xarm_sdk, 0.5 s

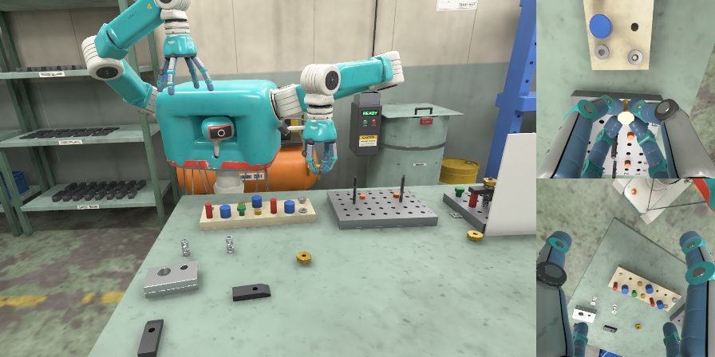R 352 39 322, 0 0 -100, 0 100 0, 126, tips 0 -73 123, 72 0 123, 0 72 123, -72 0 123. L 393 397 122, 0 0 -100, -47 -88 0, 12, tips 0 12 123, 12 0 123, 0 -14 123, -14 0 123. Base. Camera 1156 452 395, -91 -22 -36, -22 97 -4
right.set_servo_cartesian([352.3, 39.3, 322.0, 180.0, -0.1, 180.0])
right.set_gripper_position(850)
right.move_thumb(0.0, -72.5, 123.2)
right.move_index(72.4, 0.0, 123.3)
right.move_middle(0.0, 72.4, 123.3)
right.move_ring(-72.4, 0.0, 123.3)
left.set_servo_cartesian([392.6, 397.3, 122.3, 180.0, -0.1, -28.0])
left.set_gripper_position(83)
left.move_thumb(0.0, 11.9, 123.2)
left.move_index(11.7, 0.0, 122.7)
left.move_middle(0.0, -13.8, 122.8)
left.move_ring(-14.3, 0.0, 122.9)
base.move(0.0, 0.0, 0.0)

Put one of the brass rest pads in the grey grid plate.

right.set_servo_cartesian([352.3, 39.4, 322.0, 180.0, 0.0, 180.0])
left.set_servo_cartesian([377.1, 506.4, 125.0, 180.4, 0.9, -30.2])
left.set_gripper_position(0)
left.move_thumb(-1.0, 0.9, 117.2)
left.move_index(-2.3, -1.0, 114.7)
left.move_middle(-2.0, 2.7, 113.7)
left.move_ring(2.6, -1.0, 113.9)
